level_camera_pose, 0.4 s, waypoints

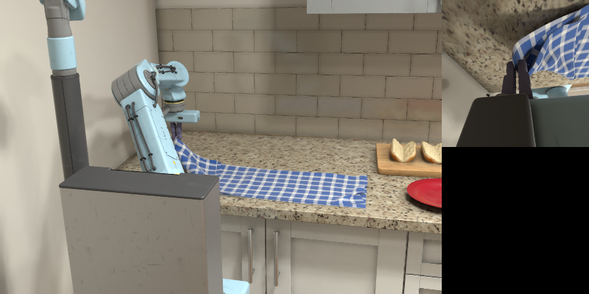R -159 525 1689, 0 100 0, 96 0 -27, 5. Base. Camera 1541, -1 32 95, 100 3 0
R460631672500600500596500473005 B500500500

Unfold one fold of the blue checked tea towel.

R457645673501600500596499473000
